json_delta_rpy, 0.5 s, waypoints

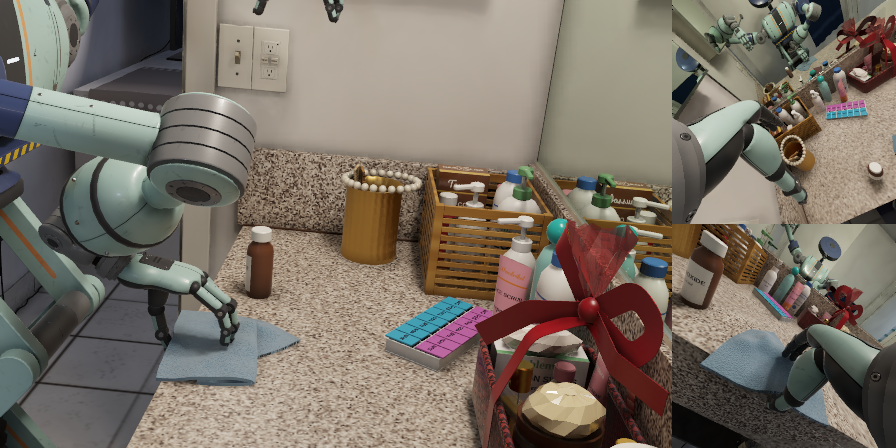R 353 4 16, 33 0 -95, 95 1 33, 70, tips 15 6 125, 21 90 126, 4 92 125, -13 90 122. L 427 329 428, 0 0 -100, -100 0 0, 96, tips 15 12 123, 21 -106 124, 4 -106 125, -13 -107 122. Camera 553 -935 514, -3 95 -32, 100 6 8

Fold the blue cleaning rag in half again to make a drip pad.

{"right": {"position": {"x": -4.9, "y": 0.7, "z": 1.6}, "rotation": {"roll": 0.1, "pitch": 0.2, "yaw": 0.1}, "grip": 0.65, "thumb": {"thumb_x": 0.2, "thumb_y": 0.1, "thumb_z": -1.2}, "index": {"index_x": 0.5, "index_y": -7.1, "index_z": -0.3}, "middle": {"middle_x": 0.0, "middle_y": -9.2, "middle_z": 0.0}, "ring": {"ring_x": 0.0, "ring_y": -7.8, "ring_z": -0.2}}, "left": {"position": {"x": -0.1, "y": 0.2, "z": 0.2}}}
